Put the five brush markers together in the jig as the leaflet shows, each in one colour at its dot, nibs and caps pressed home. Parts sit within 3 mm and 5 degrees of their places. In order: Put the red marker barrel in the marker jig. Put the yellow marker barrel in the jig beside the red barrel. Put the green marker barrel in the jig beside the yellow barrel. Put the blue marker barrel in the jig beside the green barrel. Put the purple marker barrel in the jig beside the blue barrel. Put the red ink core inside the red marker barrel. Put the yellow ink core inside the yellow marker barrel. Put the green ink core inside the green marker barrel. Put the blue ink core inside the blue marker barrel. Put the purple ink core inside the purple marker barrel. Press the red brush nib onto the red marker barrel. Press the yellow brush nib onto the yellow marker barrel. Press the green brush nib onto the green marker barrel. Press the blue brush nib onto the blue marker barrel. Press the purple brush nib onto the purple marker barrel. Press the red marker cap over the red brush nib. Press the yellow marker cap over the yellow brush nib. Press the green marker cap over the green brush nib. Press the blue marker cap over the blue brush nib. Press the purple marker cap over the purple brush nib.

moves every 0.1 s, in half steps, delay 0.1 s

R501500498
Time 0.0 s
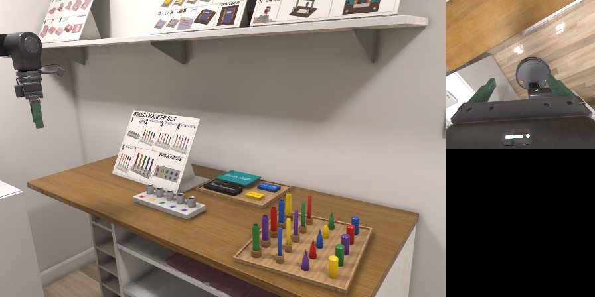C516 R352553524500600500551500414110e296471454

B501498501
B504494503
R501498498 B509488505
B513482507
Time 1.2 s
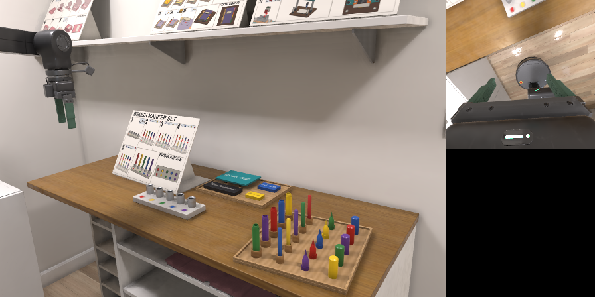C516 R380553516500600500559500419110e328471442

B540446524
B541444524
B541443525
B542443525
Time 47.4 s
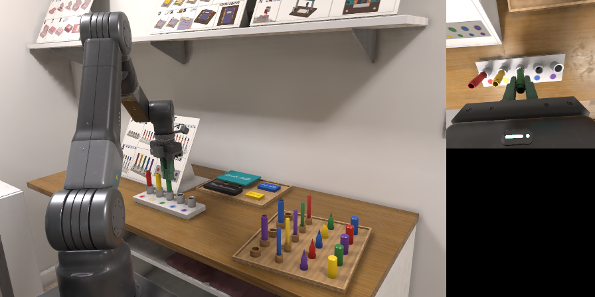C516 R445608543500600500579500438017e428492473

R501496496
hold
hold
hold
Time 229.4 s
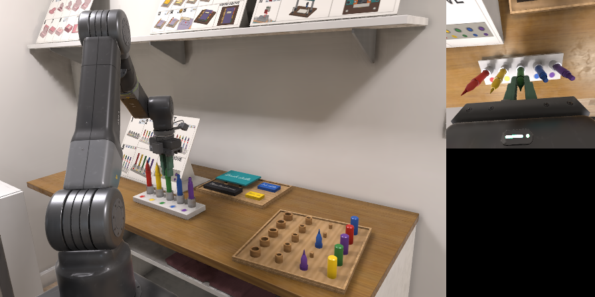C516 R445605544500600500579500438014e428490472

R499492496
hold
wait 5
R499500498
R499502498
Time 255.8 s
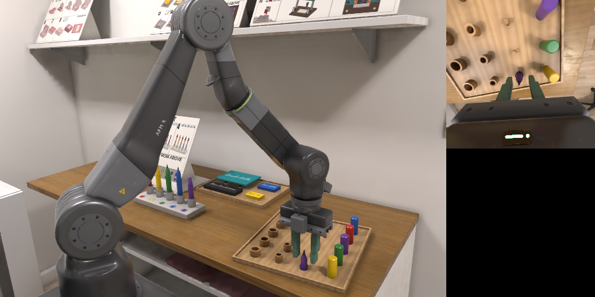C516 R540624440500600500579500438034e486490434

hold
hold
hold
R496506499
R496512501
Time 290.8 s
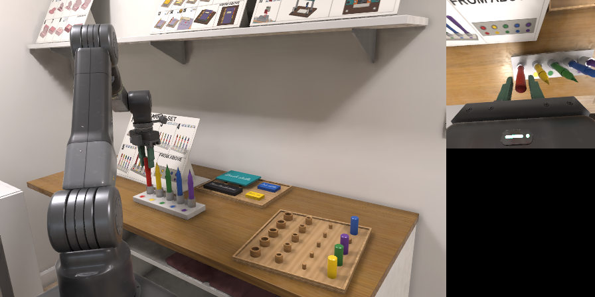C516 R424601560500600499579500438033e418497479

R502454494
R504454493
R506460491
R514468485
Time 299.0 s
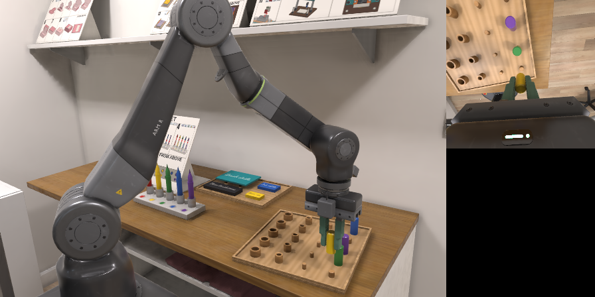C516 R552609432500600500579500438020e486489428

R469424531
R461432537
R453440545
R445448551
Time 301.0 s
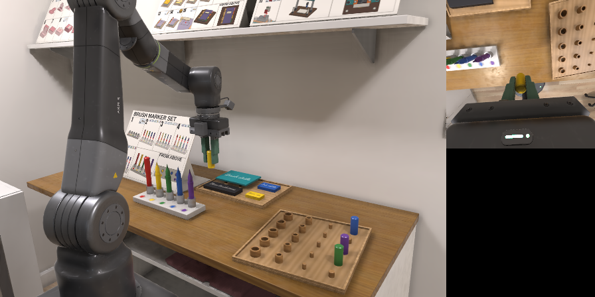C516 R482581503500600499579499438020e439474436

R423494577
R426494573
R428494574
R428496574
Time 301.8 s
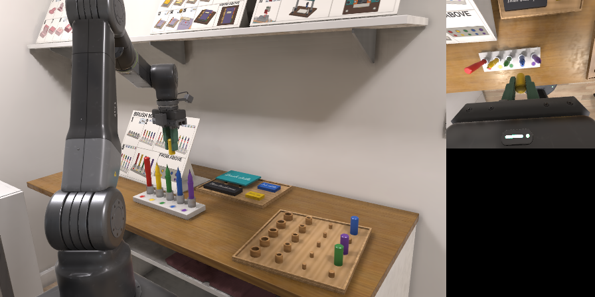C516 R449580536500600499579499438020e430480454

R443510559
R452514547
R466520534
R477524523
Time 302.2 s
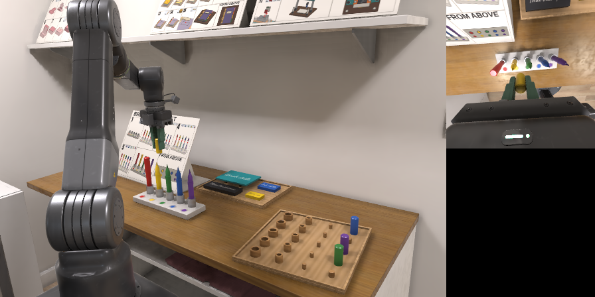C516 R437583549500600499579499438020e425486464

R486524513
R495520505
R498512499
hold
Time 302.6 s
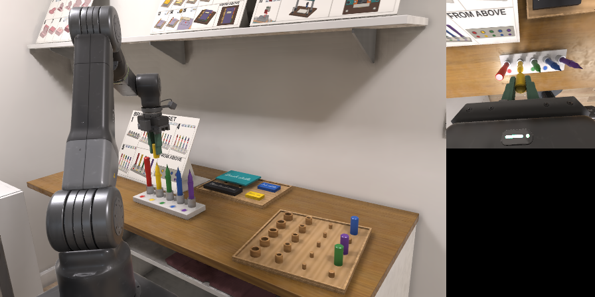C516 R435588551500600499579500438020e424489469

hold
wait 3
R504498495
hold
hold
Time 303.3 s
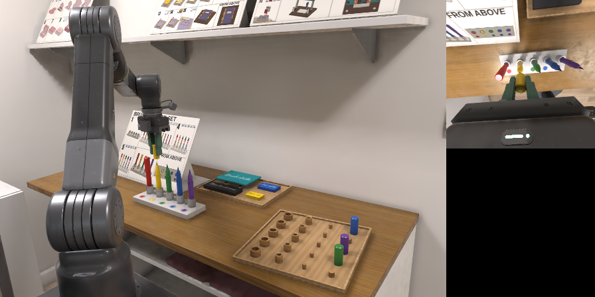C516 R435588551500600499579500438020e424489469

hold
R501508498
R499518496
R499524496
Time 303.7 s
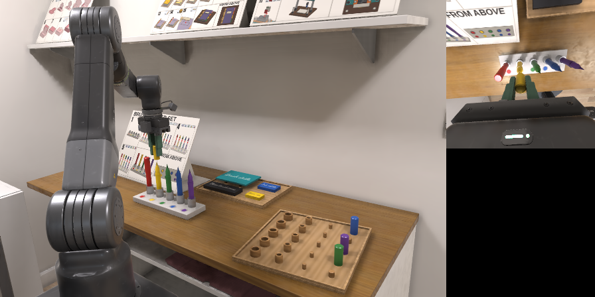C516 R435590551500600499579500438020e424489470

R499522496
R501516498
R501510498
hold
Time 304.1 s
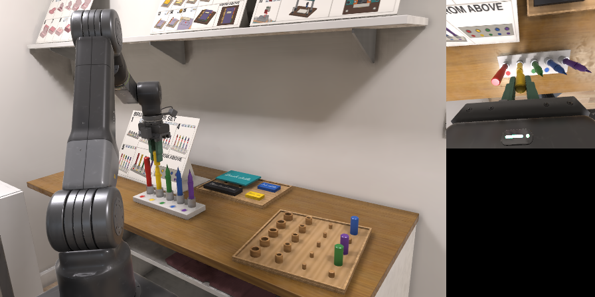C516 R435594551500600499579500438020e424490471

hold
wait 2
R501500498
hold
hold
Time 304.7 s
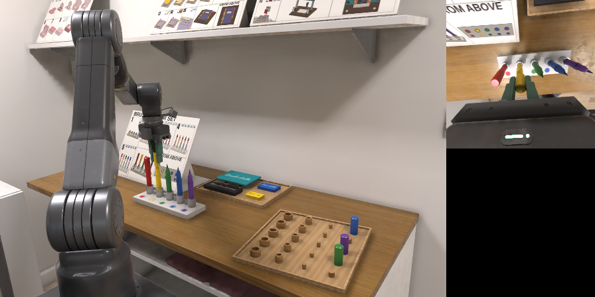C516 R435595551500600499579500438020e424490472

hold
R499498498
R498500499
R498502499
R498504499
R498504499
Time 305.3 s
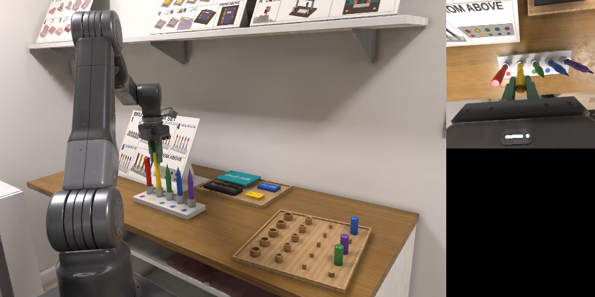C516 R435595551500600499579500438020e423491472

R501504498
R501504498
R501504498
R501506498
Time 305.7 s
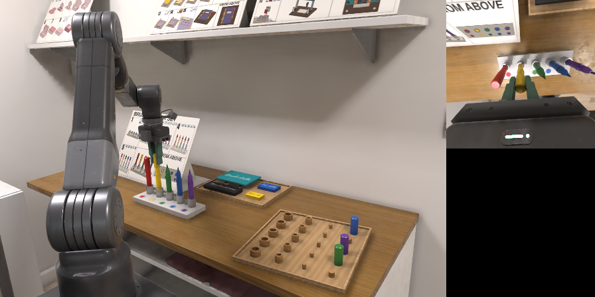C516 R434597552500600499579500438020e423491473

R501508496
R501508496
R502506499
R501506498
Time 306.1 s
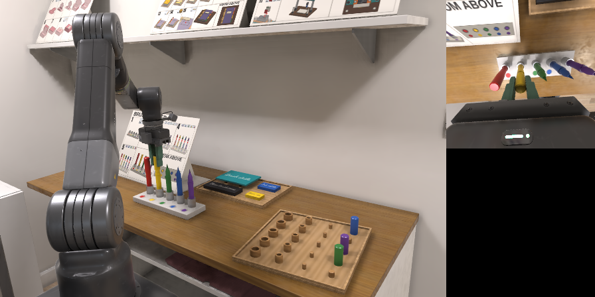C516 R435599552500600499579500438020e423492474

R501508498
R499506498
R501504496
R501502496
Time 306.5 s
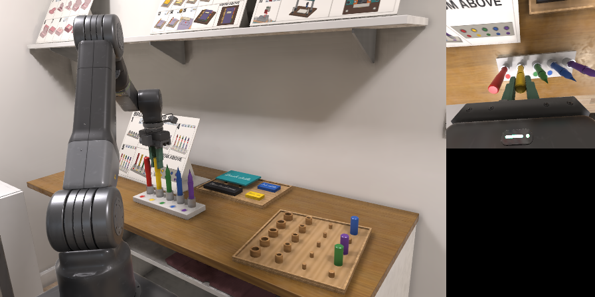C516 R435600552500600499579500438020e423493475

R501502498
R501502498
hold
R499500496
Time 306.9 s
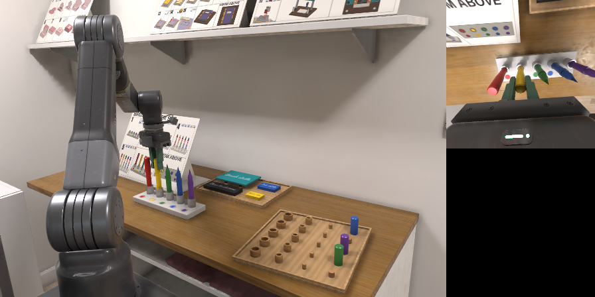C516 R435601552500600499579500438020e423493475

R499502496
R499502498
hold
R501504498
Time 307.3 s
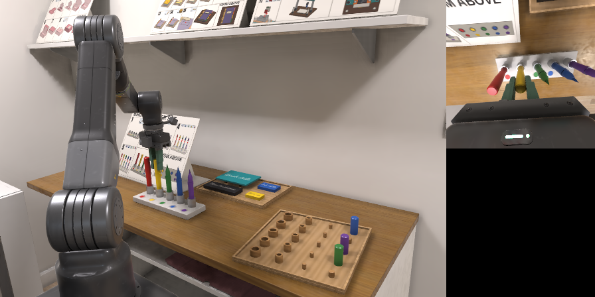C516 R434602552500600499579500438020e423493475

R501506498
R501508498
R501508496
R501510496
R501510496
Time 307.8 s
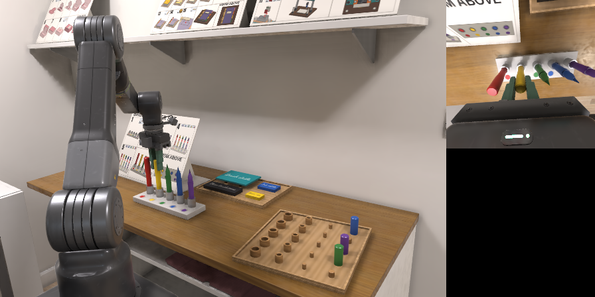C516 R434602552500600499579500438020e423493475

R501512496
hold
R501500498
hold
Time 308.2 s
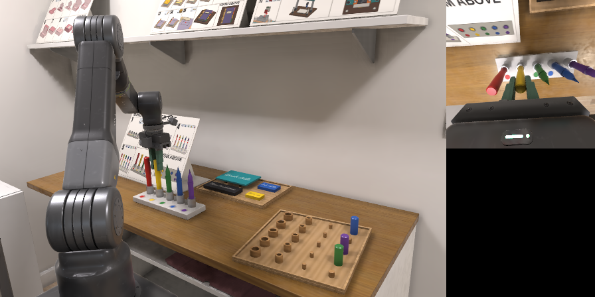C516 R435602552500600500579500438020e423493475

hold
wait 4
R501496498
R501494498
R501490498
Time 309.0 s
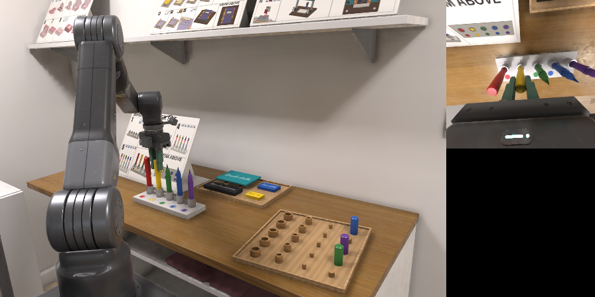C516 R434602552500600499579500438020e423493475

R501490498
R501490498
R501492498
hold
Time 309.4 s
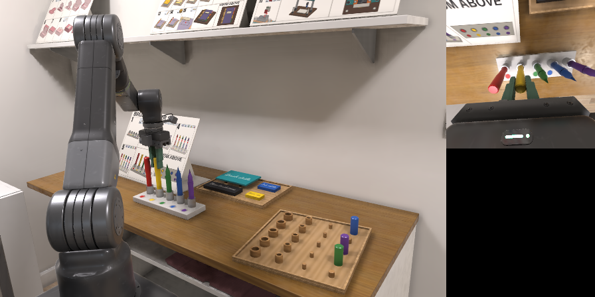C516 R435600552500600499579500438020e423493475

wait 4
R501500496
R501502496
R501504496
R501506496
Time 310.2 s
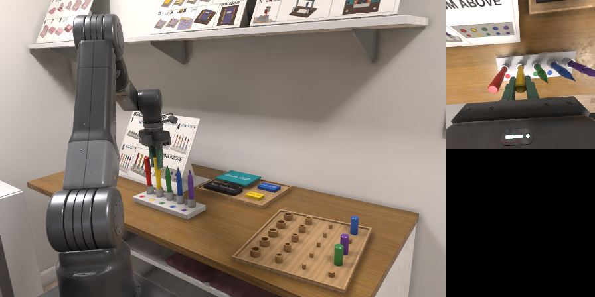C516 R435600552500600499579500438020e423492474

R501506498
R501504498
R501502498
R501502498
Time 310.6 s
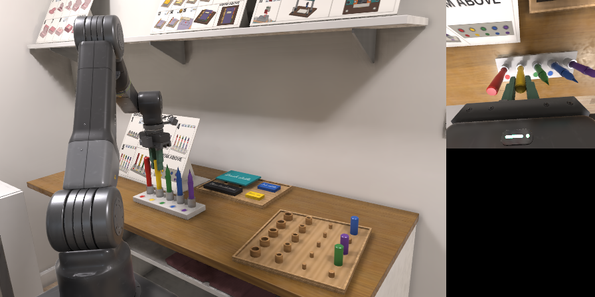C516 R435602552500600499579500438020e423493475

hold
R501498498
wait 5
R501498498502500501514
R501498498502500501513
hold
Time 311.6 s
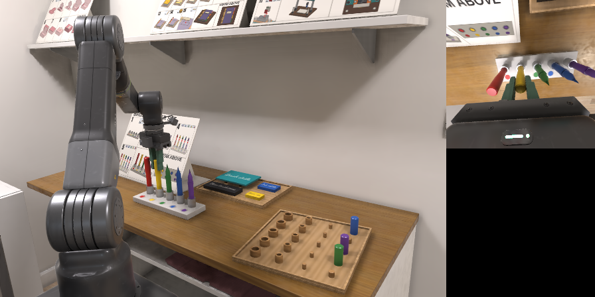C516 R435602552499600500579500438022e423493475

hold
hold
hold
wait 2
R499486496
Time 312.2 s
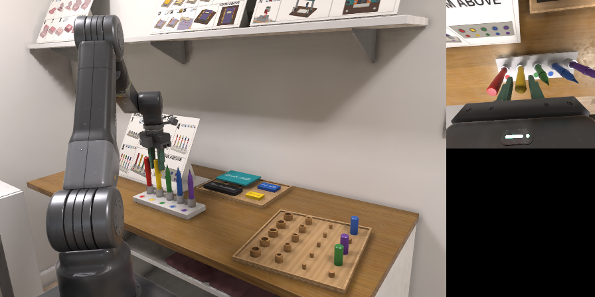C516 R435602552500600500579500438033e423493475

R501474496
R501460496
R501450496
R502450494
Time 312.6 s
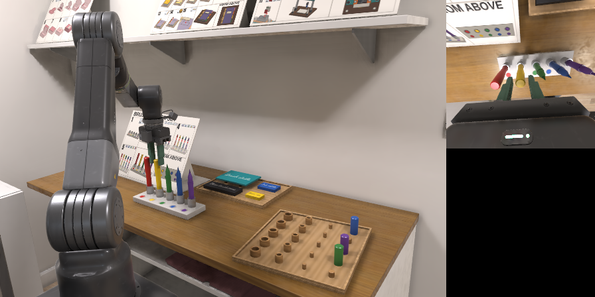C516 R435596552500600500579500438033e424491473

R504460493
R514468487
R525474478
R536480466
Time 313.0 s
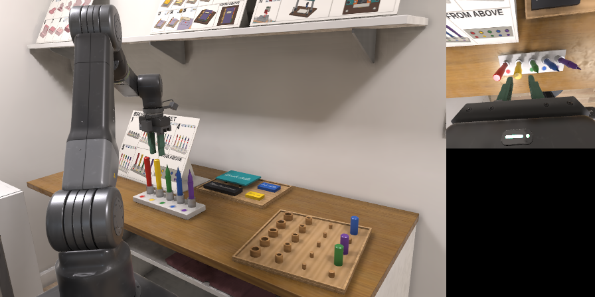C516 R437587550500600500579500438033e424488468

R547486457
R558492447
R566496439
R573500431
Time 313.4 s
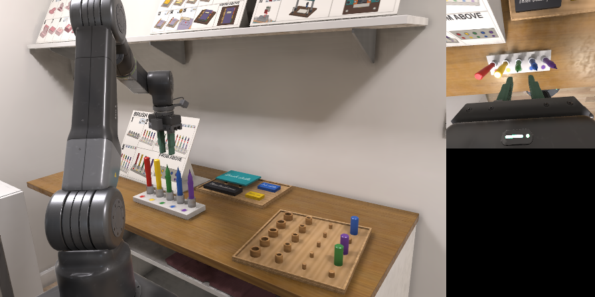C516 R448585540499600500579501438033e429484462

R578504426
R581506424
R580506428499500498505
R580508428
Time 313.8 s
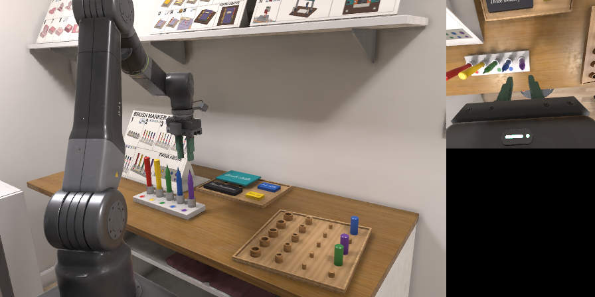C516 R465586525499600500579501438033e435480453

R581508431
R581510429
R581512429
R580510428
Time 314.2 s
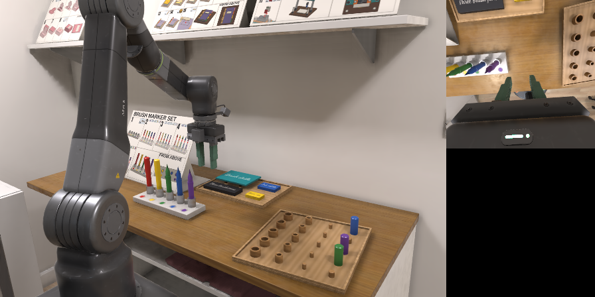C516 R483589509500600500579500438038e441478446

R580508428
R580506428
R579506430
R579508430
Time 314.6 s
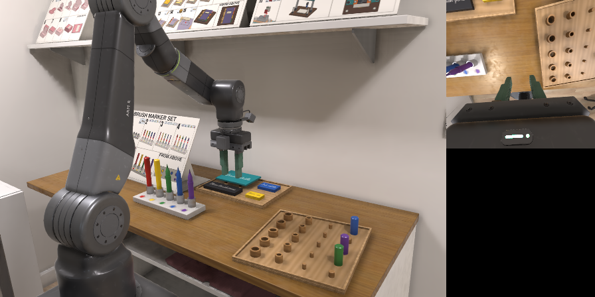C516 R501591494500600500579500438038e448477442

R579510430
R579508430
R579508430
R581506431
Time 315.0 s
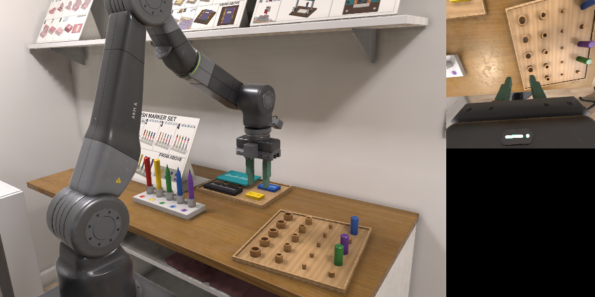C516 R519593479500600500579500438038e456478439

R581506431
R580506433
R580510435
R578518432
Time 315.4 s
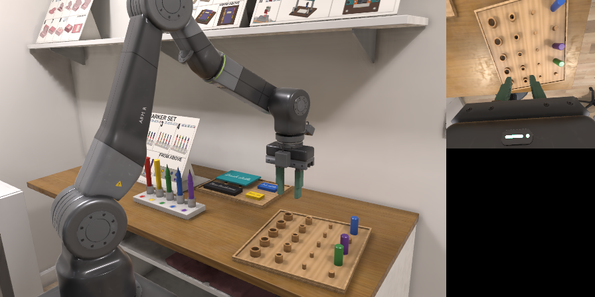C516 R537594464500600500579500438038e466481436

R575526429
R567532437
R555536449
R542542460
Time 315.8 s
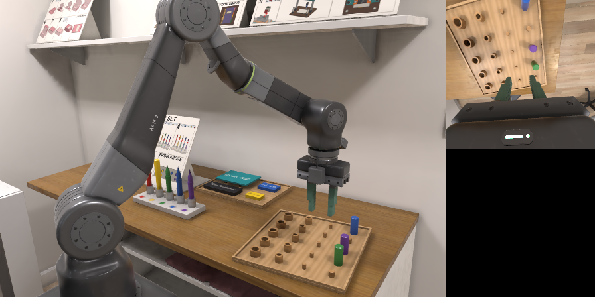C516 R554601450500600500579500438038e479486434

R534546468
R522550479
R514552487
R505554495
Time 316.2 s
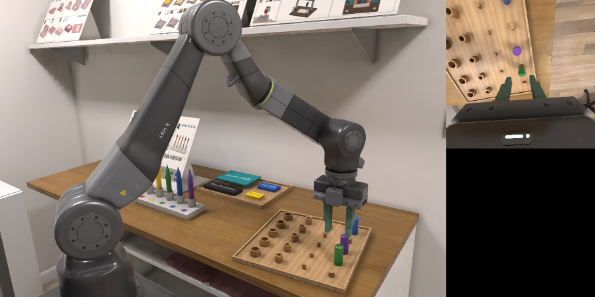C516 R561612444500600500579500438038e489493433

R500550500
R498538499
R496526499
R496512499
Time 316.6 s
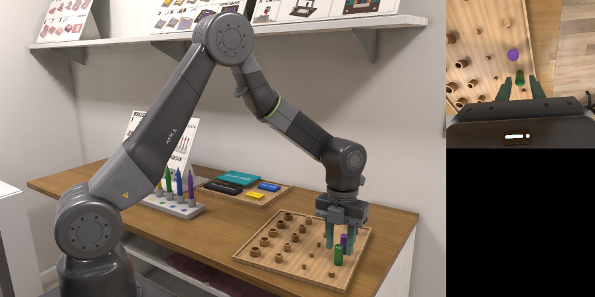C516 R561622443500600499579500438038e495498435

hold
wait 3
R496498501
R495500503
hold
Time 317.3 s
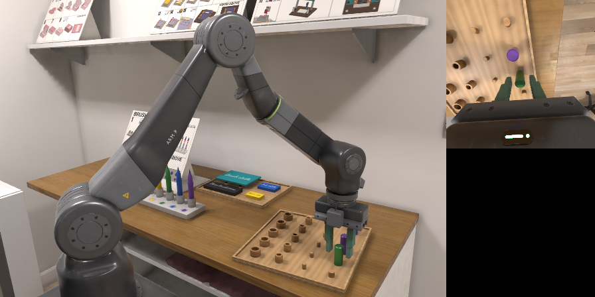C516 R561623443500600499579500438038e496499436

hold
hold
R498504499
R498510499
R498512499
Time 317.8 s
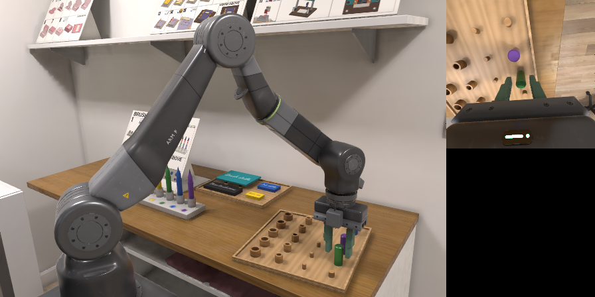C516 R561624444500600499579500438038e496499436

R498510499
R498508499
R498504499
R498502499
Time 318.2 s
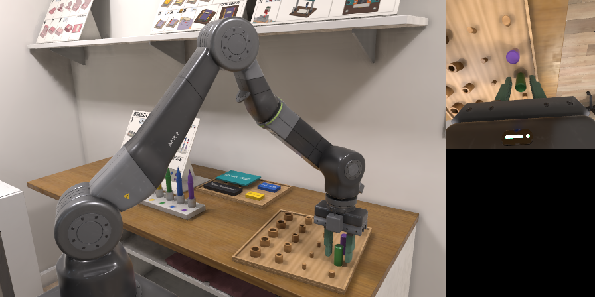C516 R561627444500600499579500438038e498500437

hold
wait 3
R498498499500500500462
hold
hold
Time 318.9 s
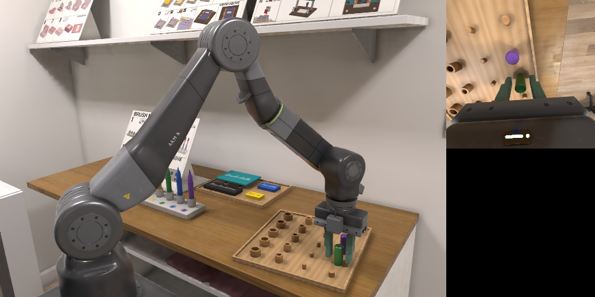C516 R561627443500600499579500438038e498501437

hold
hold
hold
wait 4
R498486499
